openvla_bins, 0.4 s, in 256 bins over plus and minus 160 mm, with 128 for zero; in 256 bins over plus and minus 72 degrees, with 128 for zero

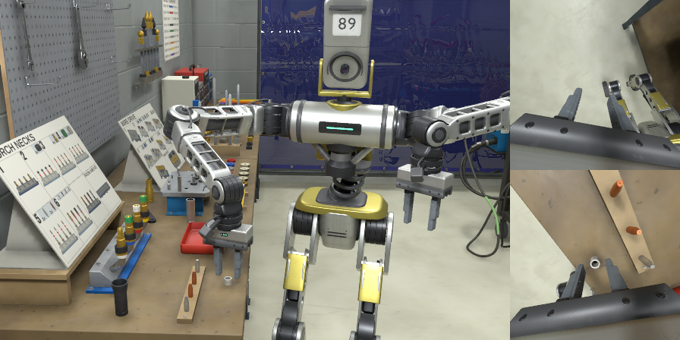R -65 245 1207, -1 96 29, -95 -11 31, 37. L 376 116 1136, -1 96 29, -72 -21 66, 47. Base. Camera 618, 1 -96 -29

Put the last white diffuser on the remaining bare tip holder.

127 140 132 128 128 128 86 128 128 128 128 128 128 110 128 128 128
